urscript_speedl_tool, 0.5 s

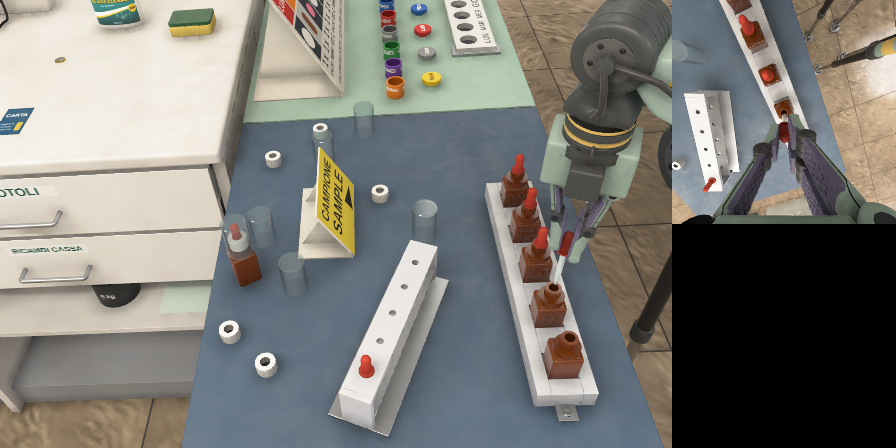R 224 536 486, 0 100 0, 92 0 -39, 10. Base. Camera 715, -6 71 70, 100 8 0

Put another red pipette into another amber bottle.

speedl(in_tool([-0.001, -0.001, 0.044, 0.00, 0.00, 0.00]), a=5)
rq_move(240)
set_base([0.000, 0.000, 0.000])
